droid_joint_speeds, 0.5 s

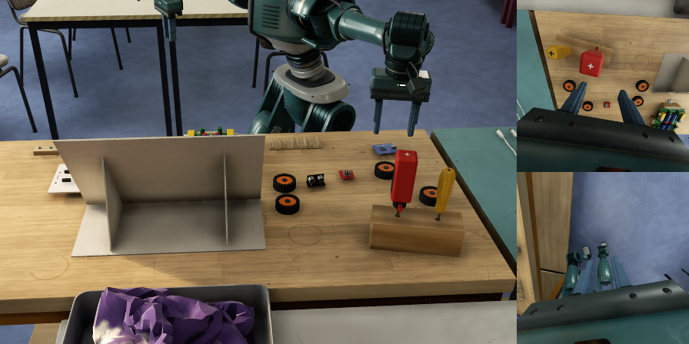R joints 85 53 -67 128 -80 107 -104, 342 -191 203, 0 0 -100, -1 -100 0, 30. L joints 66 96 -38 59 -103 116 14, 241 723 268, 0 -1 -100, 79 -61 1, 57. Torso joints 406. Base. Camera 1021 1509 844, -43 -73 -54, -86 51 0

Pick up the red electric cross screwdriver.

[-0.02, 0.00, -0.01, 0.01, -0.02, -0.01, 0.00, 0.73, -0.24, -0.13, 0.42, -0.26, -0.29, 0.04, -0.24, 0.48, 0.008, 0.000, 0.000, 0.000]
